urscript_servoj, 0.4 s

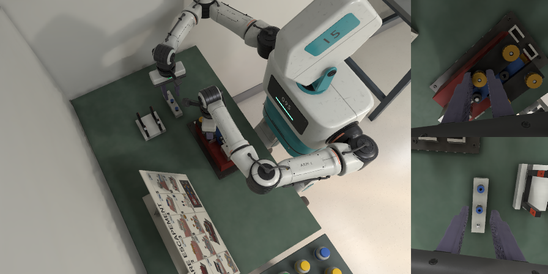R joints 81 73 -76 111 89 -96 -48, 408 -365 924, 0 0 -100, 100 -8 0, 38. L joints 96 -9 -88 84 -85 92 -121, 358 -125 946, 0 0 -100, -55 -84 0, 24. Torso joints 340. Base. Camera 632 372 2118, -19 -38 -91, -88 48 -1
servoj([1.4144, 1.2694, -1.3280, 1.9331, 1.5598, -1.6758, -0.8349]) # right
rq_move(180) # right
servoj([1.6672, -0.1510, -1.5372, 1.4631, -1.4770, 1.6008, -2.1052]) # left
rq_move(206) # left
set_torso([0.340])
set_base([0.000, 0.000, 0.0000])

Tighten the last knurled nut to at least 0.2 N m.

servoj([1.4144, 1.2700, -1.3280, 1.9340, 1.5598, -1.6755, -0.8345]) # right
servoj([1.6549, -0.1532, -1.5218, 1.4633, -1.4909, 1.6186, -2.7775]) # left
rq_move(255) # left
set_base([0.000, 0.000, -0.0003])
